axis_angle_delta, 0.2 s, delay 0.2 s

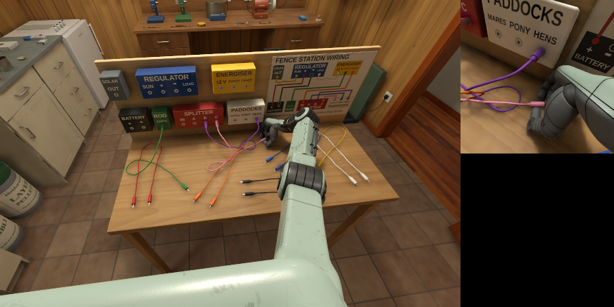R 274 750 -2, -37 -4 -93, -13 99 1, 13, tips 22 34 128, 23 80 130, 8 52 89, -13 48 79. Base. Head 83 48. Camera 39 78 683, 8 66 -74, 99 -12 0

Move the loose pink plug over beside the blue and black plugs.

position: -0.1 -0.1 -0.3; rotation: -0.88 0.36 0.29 0.1; gripper: 0.7; thumb: 0.0 0.4 0.0; index: 0.1 -0.5 0.0; middle: 0.0 0.0 0.0; ring: 0.0 0.0 -0.1
base: 0.0 0.0 0.0
